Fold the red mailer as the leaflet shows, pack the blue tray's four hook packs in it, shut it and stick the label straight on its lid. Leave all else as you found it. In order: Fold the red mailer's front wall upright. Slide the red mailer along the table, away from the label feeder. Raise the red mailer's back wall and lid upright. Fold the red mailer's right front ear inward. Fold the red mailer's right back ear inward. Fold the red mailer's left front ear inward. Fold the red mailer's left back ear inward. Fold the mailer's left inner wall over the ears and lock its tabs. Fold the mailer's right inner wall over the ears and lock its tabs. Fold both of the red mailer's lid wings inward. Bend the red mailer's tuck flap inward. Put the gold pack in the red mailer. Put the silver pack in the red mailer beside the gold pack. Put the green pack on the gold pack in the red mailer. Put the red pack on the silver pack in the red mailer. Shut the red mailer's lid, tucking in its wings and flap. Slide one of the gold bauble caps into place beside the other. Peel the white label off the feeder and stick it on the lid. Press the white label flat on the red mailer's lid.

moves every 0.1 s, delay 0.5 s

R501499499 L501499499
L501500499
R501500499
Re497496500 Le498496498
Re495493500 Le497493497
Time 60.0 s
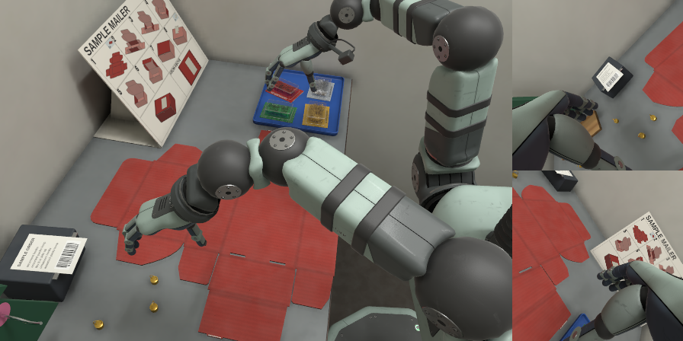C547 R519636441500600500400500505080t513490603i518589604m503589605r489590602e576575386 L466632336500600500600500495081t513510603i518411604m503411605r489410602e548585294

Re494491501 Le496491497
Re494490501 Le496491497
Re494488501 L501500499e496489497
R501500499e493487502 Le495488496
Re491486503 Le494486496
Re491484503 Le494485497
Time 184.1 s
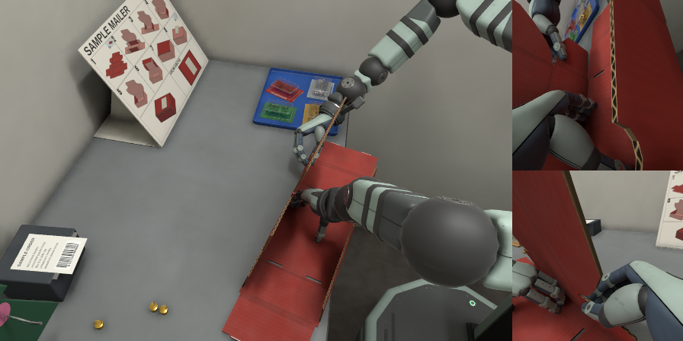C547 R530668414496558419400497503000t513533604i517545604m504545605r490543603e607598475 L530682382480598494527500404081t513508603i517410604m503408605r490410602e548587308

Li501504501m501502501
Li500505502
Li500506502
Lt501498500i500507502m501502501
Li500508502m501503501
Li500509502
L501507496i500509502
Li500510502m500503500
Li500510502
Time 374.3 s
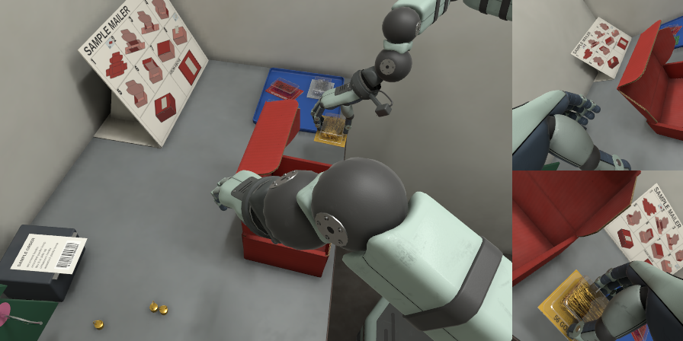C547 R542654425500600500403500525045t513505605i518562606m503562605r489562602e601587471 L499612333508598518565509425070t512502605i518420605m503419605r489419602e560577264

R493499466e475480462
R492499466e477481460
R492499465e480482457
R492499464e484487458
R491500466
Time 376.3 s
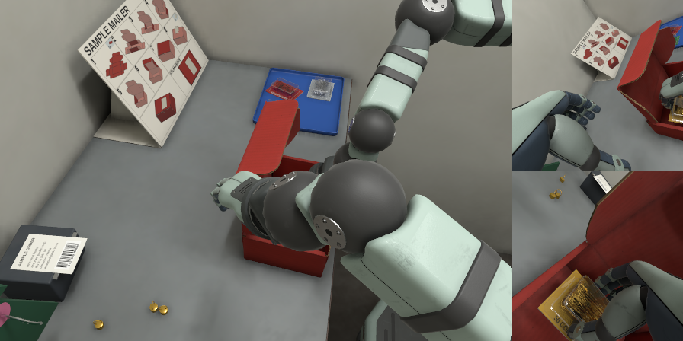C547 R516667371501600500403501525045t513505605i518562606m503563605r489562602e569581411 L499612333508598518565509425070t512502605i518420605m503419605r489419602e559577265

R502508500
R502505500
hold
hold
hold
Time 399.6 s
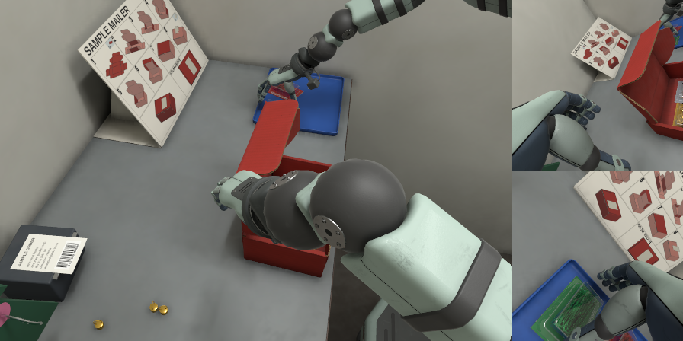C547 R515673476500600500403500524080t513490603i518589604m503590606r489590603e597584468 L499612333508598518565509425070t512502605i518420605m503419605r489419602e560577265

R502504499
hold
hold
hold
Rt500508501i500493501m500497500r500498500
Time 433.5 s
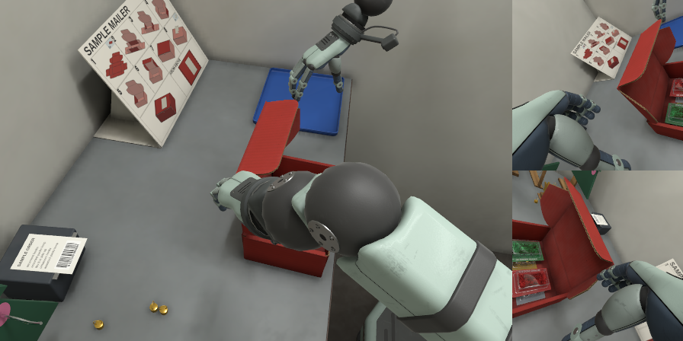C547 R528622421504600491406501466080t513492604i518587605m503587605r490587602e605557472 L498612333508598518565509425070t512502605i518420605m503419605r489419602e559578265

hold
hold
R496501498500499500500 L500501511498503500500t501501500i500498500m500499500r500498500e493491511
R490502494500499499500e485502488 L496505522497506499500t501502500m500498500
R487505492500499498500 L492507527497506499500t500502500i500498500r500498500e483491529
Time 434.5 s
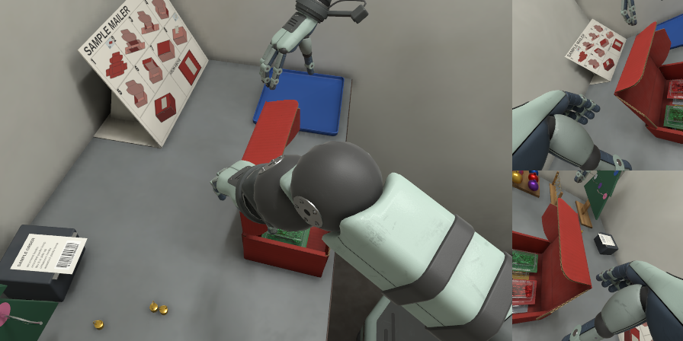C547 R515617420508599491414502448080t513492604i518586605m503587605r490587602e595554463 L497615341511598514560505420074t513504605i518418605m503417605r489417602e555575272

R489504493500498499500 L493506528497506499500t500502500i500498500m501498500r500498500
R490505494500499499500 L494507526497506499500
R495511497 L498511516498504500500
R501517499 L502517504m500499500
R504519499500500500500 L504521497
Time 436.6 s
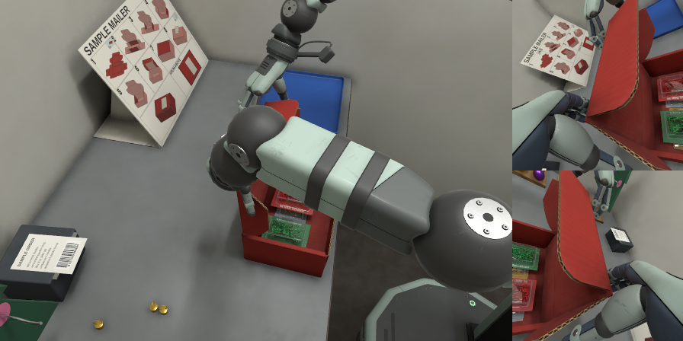C547 R506634415512599491417505444080t513492604i518586605m503587605r490587602e584563453 L492633362515599502545495411081t513508604i518413605m504413605r489414602e547576300

R502499497501502500500t500505501i500498500m500498500 L505499502500498500500t500494501i500503501m500501500
R502499495501503501500t500517503i500492502m500494501r500494500 L506500502500498501500t500483502i499508502m500505500r500505500
R503499494500503501500t500502500i500499500m500498500r500498500 L506500501500497501500t500498500i500502500m500502500r500501500
R504499495500502501500t500502499i500496500m500495500r500496500 L505499501500497501500t500498499i500505499m500505500r500504500
R503500495500502501500t500497499i500498499m500496500r500494500 L505499502500498501500t500502499i500505499m500505500r500504500
R502499496500504501500t500500499i500494499m500495500 L505500502500497500500t500498499i500503499
R503499496500505500500t500503500i500497500m500495500r499494500 L504500502501495500500t501495500i500503500m500505500r500504500
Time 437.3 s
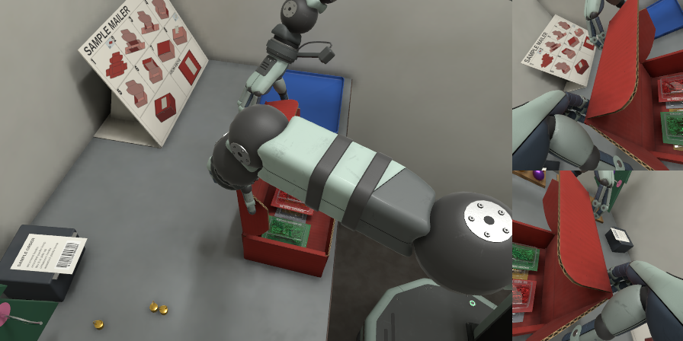C547 R506634414512599491416505446075t513496605i518583605m503584605r490584602e584563453 L493633363515599502547495412075t513503605i518416606m504415605r489416602e547577299

R503498497500506500500t501506500i500496500m500495500r499494500 L504499502501494501500t501495500i500504500m500505500r500504500
R502499497500507501500t501504500i500496500m500495500e500505501 L504499501500493501500t501494500i500505500m500505500r500504500
R502499496500507501500t501499500m500495500r500495500 L503499502500493501500t501494500m500505500r500505500
R503499496500506500500i500496500m500495500 L504500503500494500500t501494500i500504500m500505500r500505500
R502499497500505500500t502501500i500499500m500499500 L503499503500495500500m500501500r500505500
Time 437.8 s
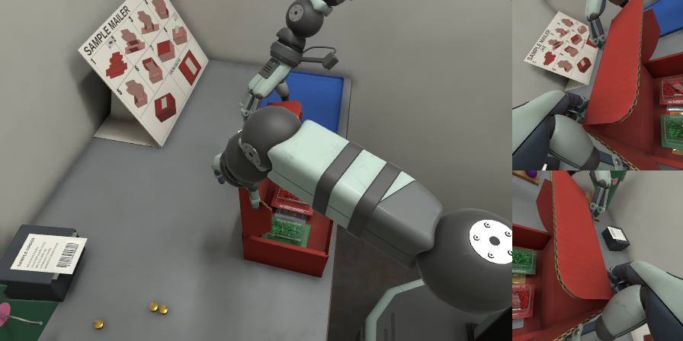C547 R507634412510599491413504451065t512500605i518576606m504577605r490576602e584563454 L494634364514599503552496415064t512499604i518424605m504422605r489421602e548579296

Rt502515500i500494500m500498499r500498500 L502499501t502484499i500508499m500504499r500506500
Rt503531497i500486499m500494499 Lt503474497i500513499m500506499
Rt505544490i500478496m500489498 Lt503474496i500513499
Rt504535490m500491498 Lt502506501i500497501m500500501r500499500
Rt501489501i500506500m500504501r500501500 Lt501514501i500493500r500498500
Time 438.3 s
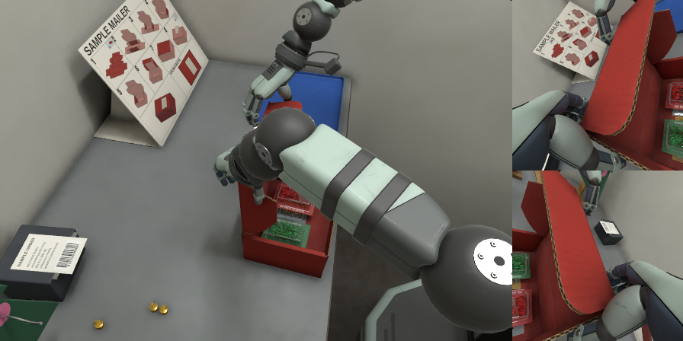C547 R507634410508599489408504461058t511500604i518571606m504570605r489569602e585563455 L496634365512599505562496421052t511493604i517430605m504429605r489428602e548580293

Rt500477502i500509500 Lt502517501i500492500
Rt500474502i500510500 Lt503511500i500497500
Rt501483499i500504500
Rt501490499i500499500
Rt501496500 Lt502500500i500501500
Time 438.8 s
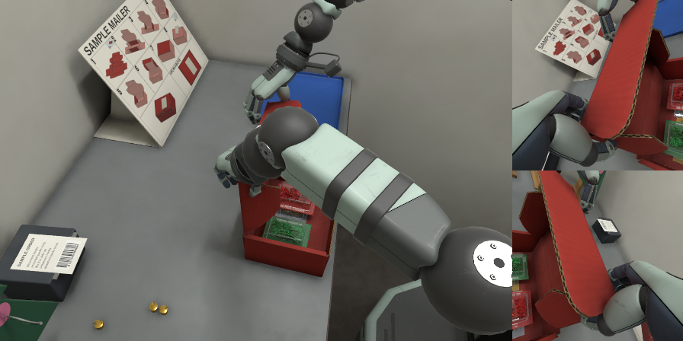C547 R507634410508599489407503463019t513530602i518562605m504561603r489568602e585564455 L495634365512599505563496422034t511481604i517435606m504433605r489432602e548580293

Rt501500500 Lt502498500
Rt501504501 Lt502496500
Rt501506501 Lt502495500
Rt501507501 Lt501495500
Rt501508500 Lt501494500
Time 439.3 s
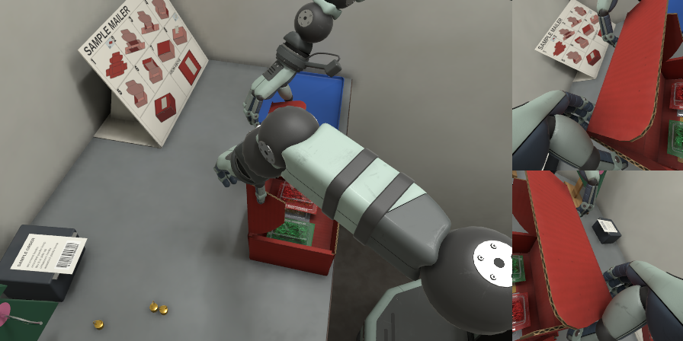C547 R507634410508599489407503463056t512500603i518570605m504569605r489569602e585563455 L495634365512599505563496422053t513497604i517431606m504432606r489431602e548580293

Rt501508500
Rt501508500 Lt502494500
Rt501507500
hold
Rt501505500 Lt502496500
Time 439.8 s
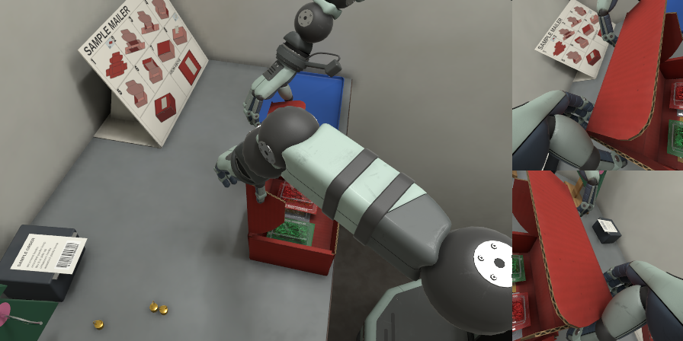C547 R507634410508599489407504463052t513504604i518569605m504569605r489569602e585563455 L496634365512599505563496422050t513494604i517431606m504432606r489431602e548580293

hold
hold
hold
R501500501499495500500t500501500i500502500m500503500r500503500 L502500498502503499500t502499500i500498500m500497500r500497500
R502500504497490500500i500501500m500502500r500502500 L503500495504507498500i500499500m500498500r500498500
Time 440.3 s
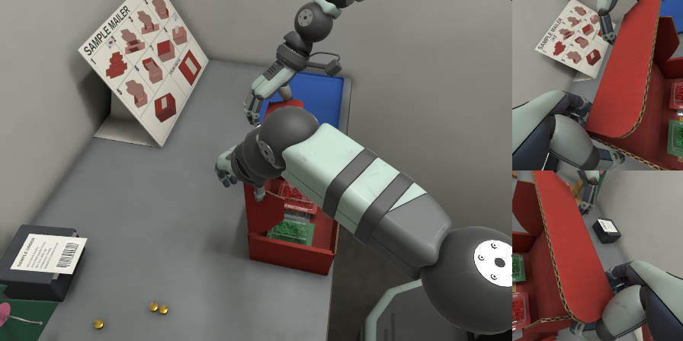C547 R507634410508599489407504463046t513510604i518569605m504569605r489569602e585563455 L496634365512599505563496422047t512490604i517431606m504432606r489431602e548580293

R502501506495488500500t500497500i500505500m500505500r500505500 L503501493504508498500t502503501i500496500m500495500r500495500
R502500506495488500500t500499500i500501500m500501500r500501500 L503501493504508498500t502501501i500499500m500499500r500499500
R502500506495489500500t500495500i500504500m500503500r500503500 L504500494504508498500t501505500i500496500m500496500r500497500
R503500506496490500500t500497500i500500501m500499500r501500500 L505499494504507498500t500503500i500499500m500499500r500499500
R505499504497495500500t500494500i500504500m500503500r500504500 L506499495502503498500t499506500i500496500m500496500r500496500
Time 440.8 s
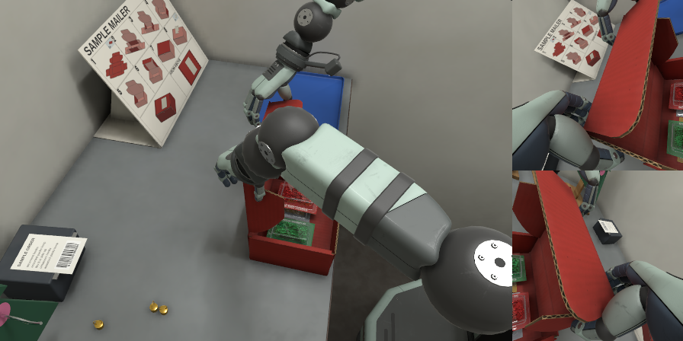C547 R507634410509599488409503458046t513511604i518570605m504570605r489570602e585564455 L496634365513599507560497420047t513489604i517430606m504430606r489430602e548580292

R506498501499502499500t500498500i500501500m500501500r500501500 L506500497501498498500t498503500i500498500m500498500r500498500
R505498498499507499500t500496500i500503500m500504500r500504500 L505500500501494499500t499505500i500495500m500495500r500495500
R502499496499508499500t500498500i500501500m500501500r500501500 L503500503501491499500t499501500i500499500m500499500r500499500e501509499
R500500495499509500500m500501500 L502499505501491499500t500497500i500501500m500502500
R499500495498509500500t500502500i500499500m500498500r500498500 L502500505501491499500t501488500i500507500m500506499r500504500
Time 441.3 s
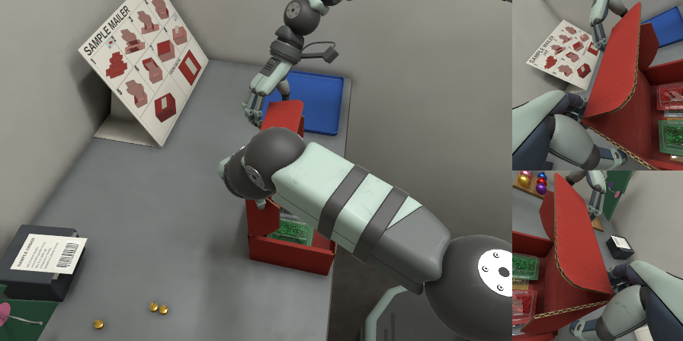C547 R508634413512598482420499440053t513507605i518573606m504573605r490573602e586566456 L497634362518598512548501412054t514494605i517427606m504427606r489426602e549581290

R501500495498509500500t500501500i500501500m500499500r500497500 L503499504501489499500t502474498i500514500m500509499r500504500
R502500495499510500500t500509500i500496500m500497500r500495500 L504499504501488500500t502471495i500517499m500509499r500506500
R502499495499510501500t501523498i500488500m500494499e502506503 L504499504502488500500t503465489i500521496m500511498r500506500
R503499495499509501500t503538492i499479498m500490498 L504499504502488500500t502482495i500512498m500506499
Rt504538489i499480497m500490498 L503499503i500514497m500512499r500504500
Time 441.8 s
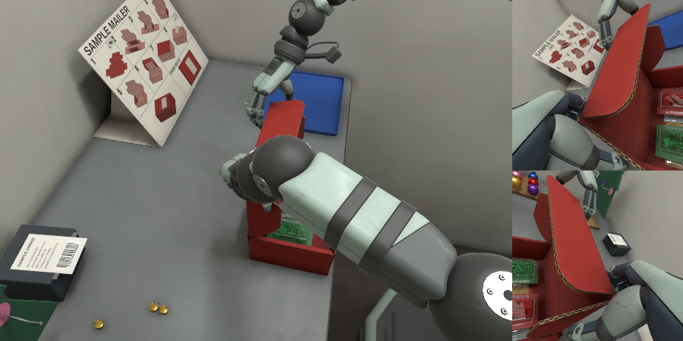C547 R509634412510597478413499451060t513503605i518576605m503575605r489576602e588566459 L498634363519597516559502419060t512497605i517424606m504425606r489423602e550584288

Rt501489501i500505500m500501501 L503498503501498500500t502501501i500509499m500508500r500506500
Rt501477502i501509500 Lt502503501i500506499r500509500
Rt501472502i501510500 L502499502t502504501i500503500m500500501r500511500
Rt503482499i501505500 Lt502502501i501500500r500510500
Rt503490499i500500501m500501500 Lt502502501i501498500m500498501
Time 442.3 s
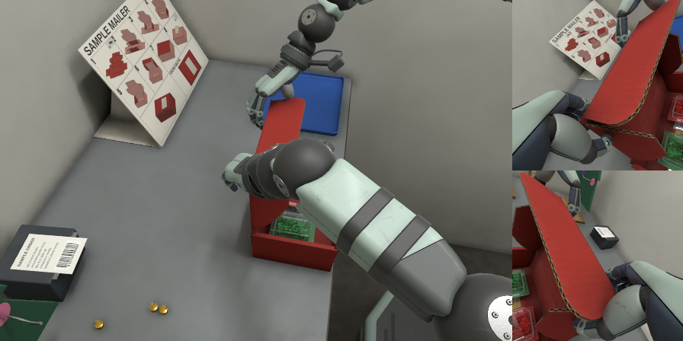C547 R509634410506597475406497467029t512524603i517563605m504567604r490571602e589568461 L499634365515596521575503434018t512469601i517440605m504438604r489431602e551587285

Rt503496500i500498500 Lt502502500
Rt502501501 Lt502502500m500498500
Rt502504501
Rt502507501 Lt502505501i500496501m500495501r500492500
Rt502508501 Lt503509501i500493501m500492501r500490500
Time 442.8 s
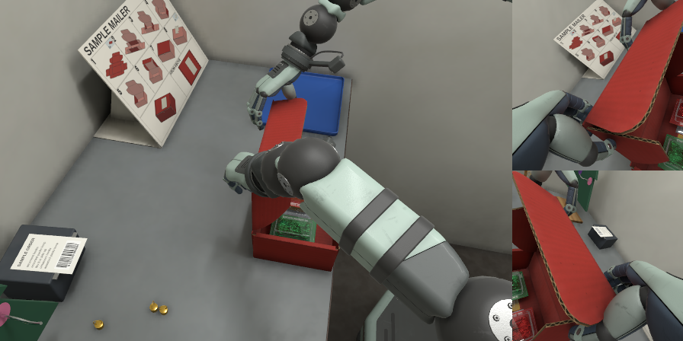C547 R509634410506596474406497467059t512500604i518572605m503570605r490571602e589568461 L499634365516596522576503435021t511477604i517443605m504444604r489444603e551587285

Rt502509500 Lt504514501i500490501m500490501r500487500
Rt501509500 Lt504513500m500492500r500490500
R501499499500501500500t501508500
Rt500506500 Lt503505499
Rt500505500 Lt503501500
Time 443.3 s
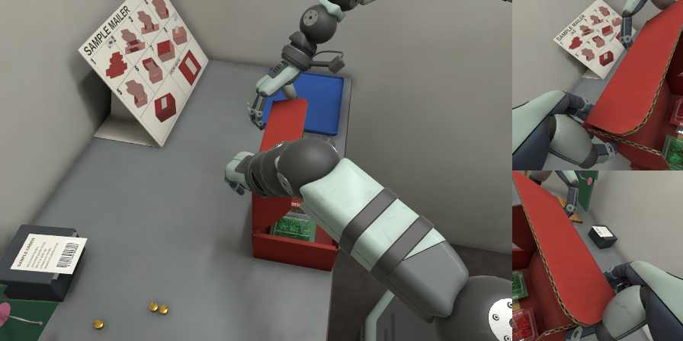C547 R509634410506596474406497467058t513500604i518570605m503570605r490571602e589568461 L499634365516596522575503434030t510482604i518440605m504440605r489442603e551587285

Lt502499500
Lt502497500
Lt501496500
Lt501495500
hold
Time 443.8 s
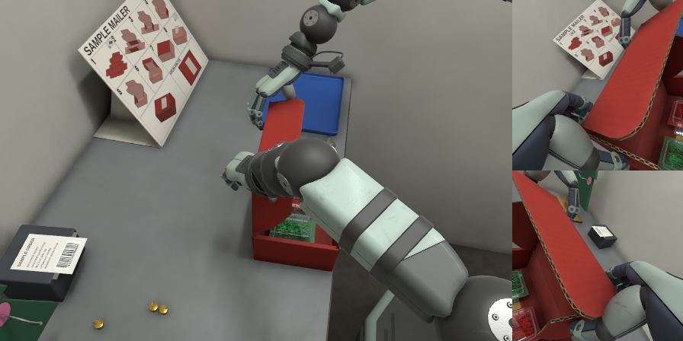C547 R509634409506596474405497468049t513508604i518570605m503570605r490571602e589568461 L499634366516596522575503434053t513497604i518431606m504431605r489430603e551587285

Rt500502500 Lt501495501
Rt500501500 Lt501495501
Lt501494501
Rt501500500 Lt500494500
hold
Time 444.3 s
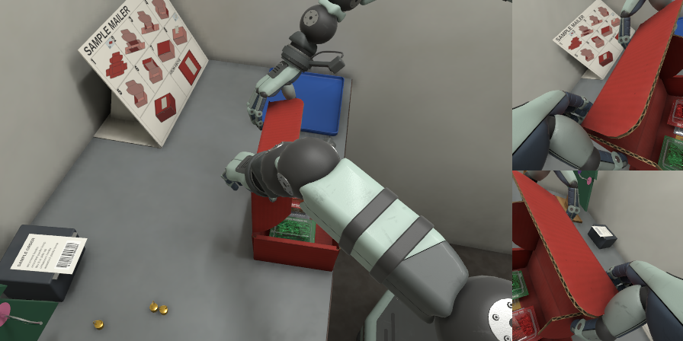C547 R509634410506596474405497468048t513510604i518570605m503570605r490571602e589568461 L500634366516596522575503434051t513495604i518431606m504431605r489430603e551587285

hold
Rt501499500
hold
hold
hold
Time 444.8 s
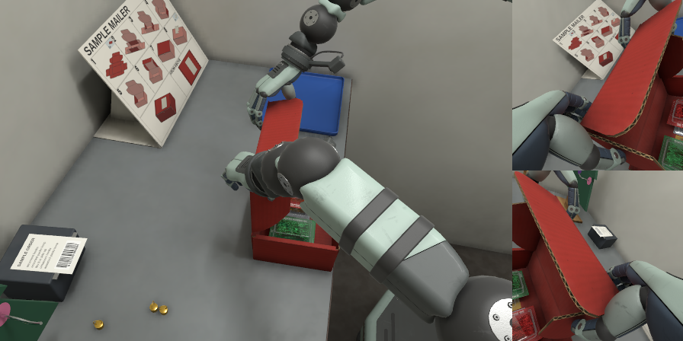C547 R509634409506596474405497467048t512510604i518570605m503570605r490571602e589568461 L500634365516596522575503434047t513490605i518431606m504431605r489430603e551587285

R503500499501500502500t501500501 L504500500500500502500
R506501499501500504500 L506501500500500504500t501498500
R508501500501500505500 L507501499501500505500t501499499
R508502500501500505500 L508501498501500505500
R506502499501500505500t501499500i500499500r500499500 L507501498501500505500
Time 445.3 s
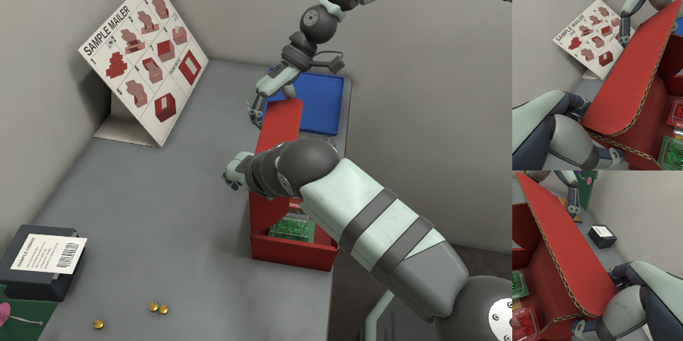C547 R509634409506596474405497467049t512509604i518570605m503570605r490571602e589568461 L500634366516596522575503434046t512490605i518431606m504431605r489430603e551587285

R506502498501500505500t501504499i500496500m500498499r500495500 L507501498501500505500t501500500
R508503498501500506500t501510499i500493500m500497499r500494500 L508501498501500506500
R510503497501500507500t501516498i500491499m500495499 L509501497501499507500
R510503497501500508500t500510499i500494500m500497500 L510502498501500508500e509511489
R510503497501500508500t500506499i500492499m500496500r500497500e509510508 L510502498502500508500t502500501
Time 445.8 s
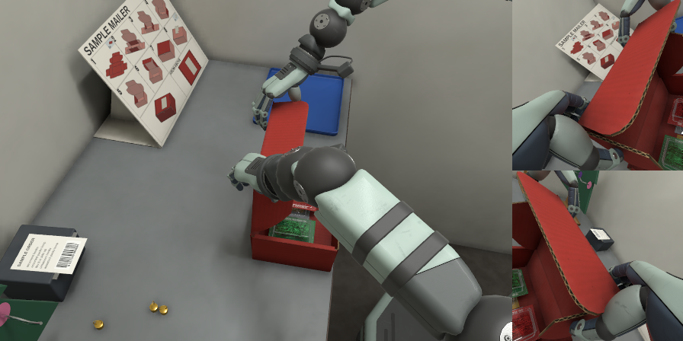C547 R512635409498597476406490467050t513508605i518570605m503570605r490571602e593569464 L502635365508597523574510434046t512489604i518431606m504431605r489430603e553590280

R510504498501500508500t500501500i500493500r500494500 L510503499502500508500
R510504498502500508500t500499501i500495500 L510504499501500508500
R510504498502500508500t500498501 L509504498501500508500
R510504498501500508500i500497500 L509504498502500508500
R510505498501500508500t501499500m500501501 L510503498502500508500
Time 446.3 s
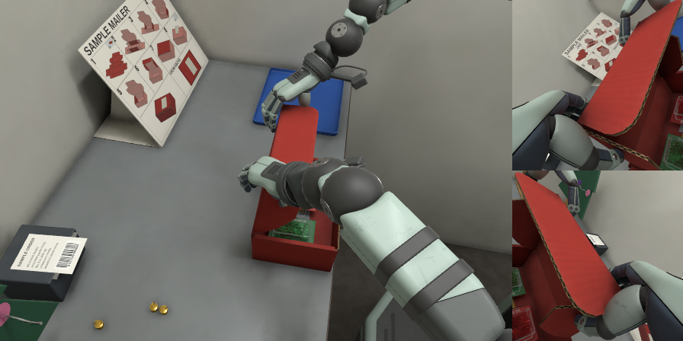C547 R515636408485596478408478467037t513517604i518567605m504566605r490565602e598572469 L506636364495597525573521434047t512491604i518431606m504431605r489430603e558594273

R510506498502500508500i500498500 L510503498501500508500
R509506497502500508500 L509503499501500508500
R508505497501500507500t501500500 L509502499502500508500
R506504498501500505500 L506502499
Lt501498500
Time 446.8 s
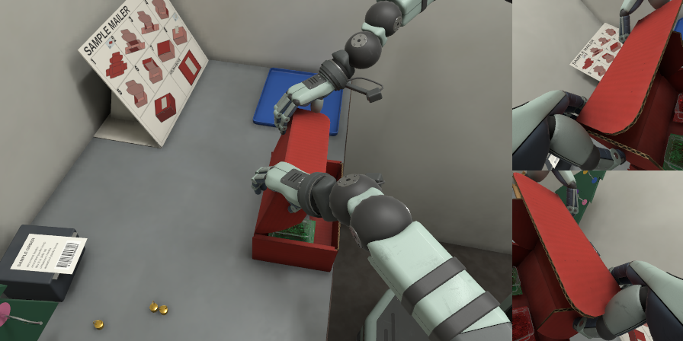C547 R520638408471594480412465467039t512513605i518566605m504564605r490559602e603576473 L511638363480594528568534435048t513491605i518431606m504431605r489430603e562598267

L501499500t501498499
Ri500499500
R501502498 L501499500500500501500
R504503498501499503500 L504501500501500504500
R508505498501499506500 L507504499501500506500t501498500
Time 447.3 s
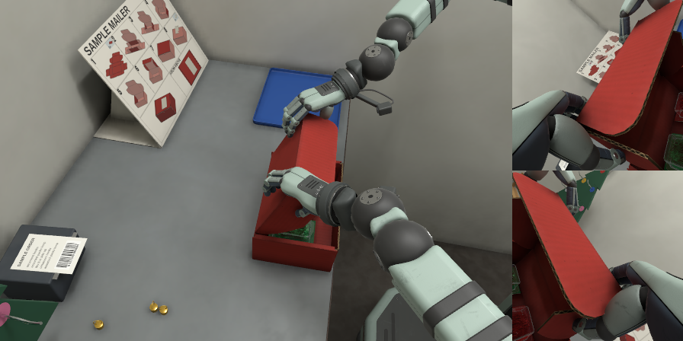C547 R522640407461590482416457466041t512512605i518566606m504565605r490559602e606580474 L513639363471591529565541436048t513491605i518431606m504431605r489430603e566600264

R509506498501500508500 L509505499501500508500
R508507499501500508500 L510505498501500508500
R508507499502500508500 L509505498502500508500
R507506499502500508500t501500500 L508505499502500507500
R506506499501500507500 L508505500501499507500
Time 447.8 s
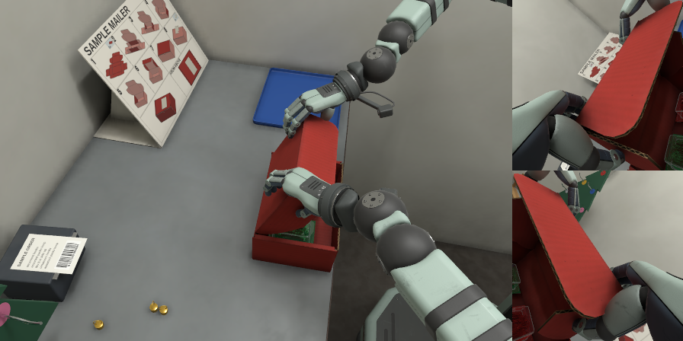C547 R524640407457589483418454465041t512512605i517566606m504565605r490559602e607582475 L515640363467589530562545436048t513491604i518431606m504431605r489430603e568602263

R506506500501500507500 L509505500501499507500t501499501
R506507499501500507500 L508505499501500507500e510513500
R506508499502500507500 L507505498501500507500
R506508499502500507500 L507505499502500507500
R507507499501500507500 L507506499502500506500t502501500i500498500m500498500r500498500
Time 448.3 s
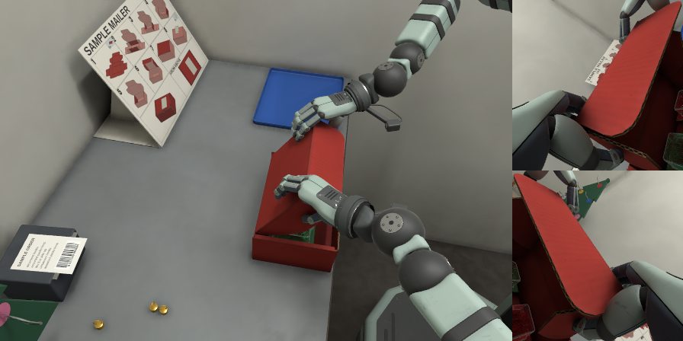C547 R527643406445582485425444464042t512511605i518567606m504565605r490559602e610588475 L518642362454583532556555437047t512490604i518431606m504431605r489430603e572607261

R508507500i500499500 L508507498t502505500i500495500m500495500r500495500
R509508502500500500500t500499500i500501500 L510508497500500500500t502503500i500498500m500498500r500498500
R510508503500500498500m500501500r500501500 L511508496499500498500t502506500i500496500m500496500r500496500
R511508503500500497500 L511508495499500498500
R510507503500500496500t500499500 L510508495499500496500t502508499i500494499m500494500r500494500
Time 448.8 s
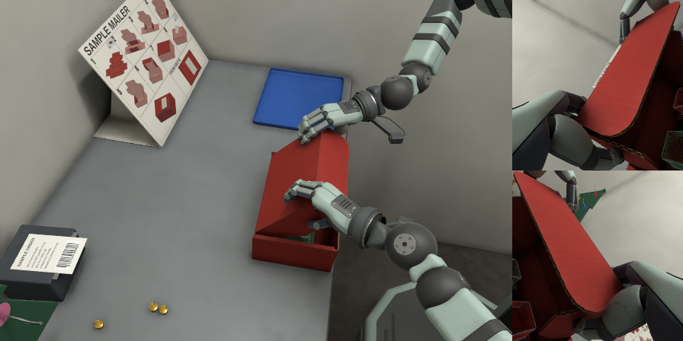C547 R530646406435575487433436463042t512511605i518567606m504565605r490559602e611595474 L522645361445576534548563439047t512490605i518431606m504430605r489430603e577613261

R510507503500500495500t500497500i500499500m500503500r500503500e507499504 L509507495499500495500t500504500i499497500m500497500r500497499
R509506504499500495500t500494500i500503500m500507500r500507500 L508507495499500494500t499505500i499494500m500495500r500495499
R509505503499500495500t501492500i500507500m500510500r500514500 L507507495499500495500t498505500i499492500m500493500r500493500
R505503502t501490500i500510500m500512500r500516500 L504504497500500497500t499508499i500491499m500490500r500492500
R502501501500500499500t501489500i500511499m500512500r500516500 L502501499t499508499i500490497m500490500r500491500
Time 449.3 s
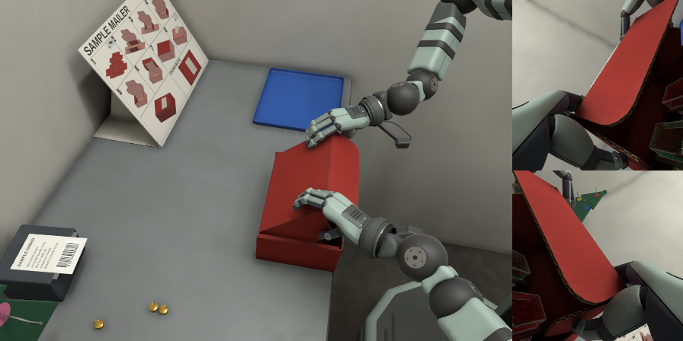C547 R534650408438577486431438463046t512510605i518571606m504566605r490560602e613595475 L527650359447578533550560438061t514498605i518424606m504425605r489424603e580614259

Rt500489499i500511498m500512500r500515500 Lt500506499i501492497r500493500
Rt500491499i500509498m500511500r500512500
Ri500503499r500508500 Li501498499
Ri500499500
R501495500 Li500502501
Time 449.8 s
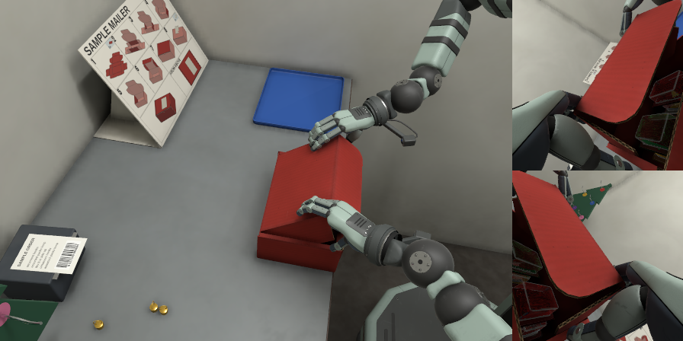C547 R538653409443581486427442464070t512499605i518584605m503579606r490577602e616595476 L529653357453582533554556438081t513508604i517411604m503414606r489414602e580612258

R503486502 Li500503501
R504479504t500499500 Li500504501
R504476505i500503499 Li500505502
R502479502500501498500 Li500505502
R498487495500505493500 Li500506502
